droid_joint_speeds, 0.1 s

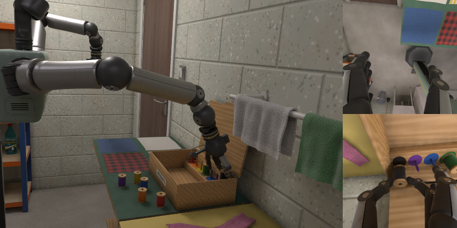R joints 103 43 -123 61 -49 10 25, 753 -440 116, 43 0 -90, 1 100 0, 26, tips 0 -22 145, 23 78 145, 0 22 146, -23 79 145. L joints 6 136 5 121 -72 44 -142, 374 422 342, 0 0 -100, 0 -100 0, 126, tips 0 76 145, 23 -74 147, 0 -74 147, -23 -74 147. Torso joints 723. Base. Camera 205 -1332 527, 34 92 -20, 94 -33 6

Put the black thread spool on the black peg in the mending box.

[0.00, 0.00, 0.00, 0.00, 0.00, 0.00, 0.00, 0.90, 0.000, -0.050, 0.010, 0.000, 0.000, 0.000, 0.000, 0.060, 0.020, 0.000, 0.000, 0.000, 0.00, 0.00, 0.00, 0.00, 0.00, 0.00, 0.00, 0.00, 0.000, 0.000, 0.000, 0.000, 0.000, 0.000, 0.000, 0.000, 0.000, 0.000, 0.000, 0.000, 0.000, 0.000, 0.000, 0.00]
